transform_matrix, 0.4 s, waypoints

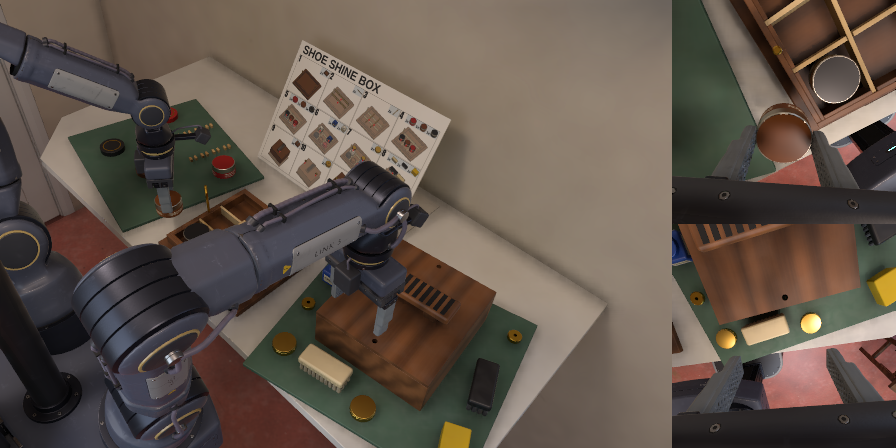R 333 -333 1124, 0 0 -100, -10 -100 0, 80. L 351 182 999, 0 0 -100, -62 -78 0, 53. Base. Camera -108 -627 1825, 55 44 -71, 66 -75 5
right matrix: 0.995 -0.098 -0.002 0.333 -0.098 -0.995 0.002 -0.333 -0.002 -0.002 -1.000 1.124; gripper: 0.080
left matrix: 0.784 -0.621 -0.002 0.351 -0.621 -0.784 0.005 0.182 -0.004 -0.003 -1.000 0.999; gripper: 0.053
base: 0.000 0.000 0.000

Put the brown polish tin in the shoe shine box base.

left matrix: 0.788 -0.615 0.001 0.353 -0.615 -0.788 0.003 0.061 -0.001 -0.003 -1.000 1.001; gripper: 0.043
